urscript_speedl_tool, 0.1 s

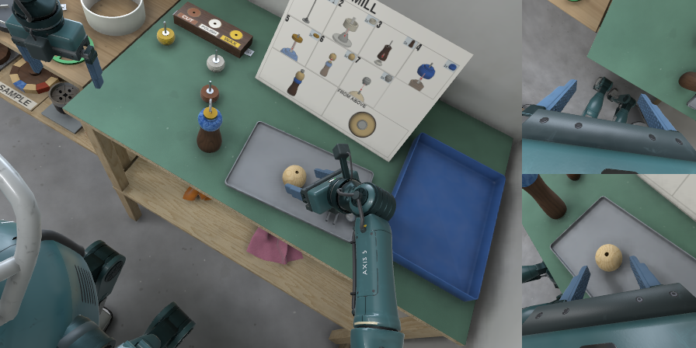R 206 706 347, -34 77 54, 85 0 53, 72. L -292 590 490, 0 100 0, 98 0 -20, 110. Base. Camera 762, 13 88 45, 99 -15 0

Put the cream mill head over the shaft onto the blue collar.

speedl(in_tool([0.004, -0.005, 0.123, 0.00, 0.00, 0.00]), a=5) # right
rq_move(89) # right
speedl(in_tool([0.000, 0.000, 0.000, 0.00, 0.00, 0.00]), a=5) # left
rq_move(0) # left
set_base([0.000, 0.000, 0.00])
